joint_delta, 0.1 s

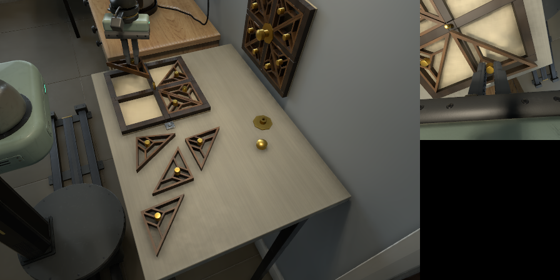R joints -37 20 -23 130 10 36 115, 389 98 897, -6 -5 -100, -95 31 4, 11. Torso joints 505. Camera 309 -608 1403, 27 56 -79, 92 -39 4

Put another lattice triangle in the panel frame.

R508516507504511481489489
